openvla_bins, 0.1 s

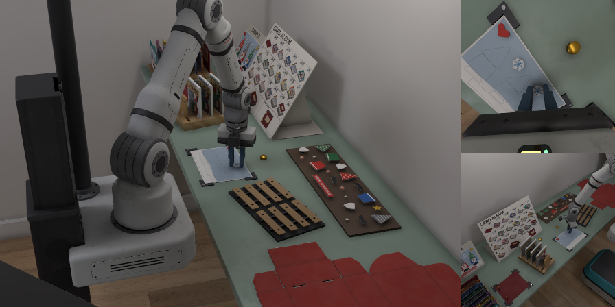R 19 29 2046, 1 87 49, 97 12 -22, 20. Base. Camera 1035, 0 -87 -48

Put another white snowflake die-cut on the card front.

128 128 128 128 128 128 42 128 128 128
